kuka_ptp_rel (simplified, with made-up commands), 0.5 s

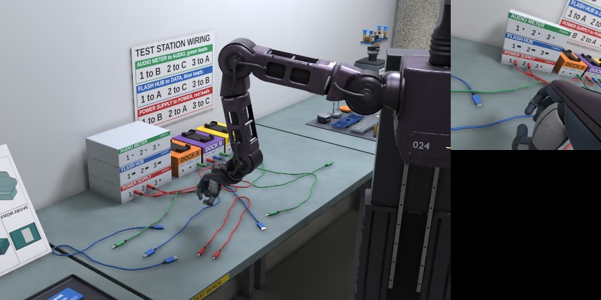R joints 6 107 -96 118 17 -56 -140, 37 -572 926, 24 -33 -91, -76 -65 4, 8, tips 14 25 91, 15 54 92, 5 36 62, -9 34 55, -19 34 49. Torso joints 771. Base. Camera 1398 -185 1642, -90 -21 -37, -23 97 1

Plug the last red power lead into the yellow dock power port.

PTP_REL {A1 -1.18, A2 -2.27, A3 0.94, A4 7.10, A5 -17.58, A6 -10.01, A7 -2.66}
GRIP(7.9)
